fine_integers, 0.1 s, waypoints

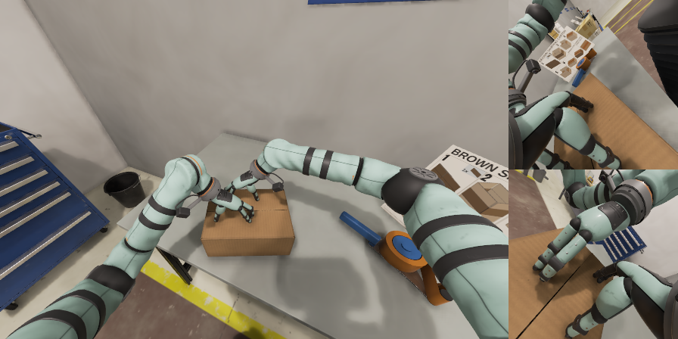R 517 38 124, 1 2 -100, -2 100 2, 81, tips 13 -9 104, 18 88 105, 4 86 104. L 437 62 125, 0 0 -100, -2 100 0, 81, tips 13 11 103, 18 -88 105, 1 -92 104. Base. Head 0 33. Camera 151 -1 567, 76 0 -65, 0 -100 0
51663,3844,12422,-308,31307,376,8060,1296,-878,10372,1766,8807,10460,376,8579,10436,43739,6237,12507,277,-31381,35,8060,1258,1078,10304,1764,-8828,10452,143,-9151,10434,0,0,0,5,5744

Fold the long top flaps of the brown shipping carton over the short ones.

51824,3734,11423,-358,31397,6,8060,1306,-894,10338,1760,8782,10462,376,8799,10572,43874,6339,12201,312,-31399,-78,8060,1262,1094,10359,1763,-8954,10440,297,-8652,10637,-2,-12,0,25,5742
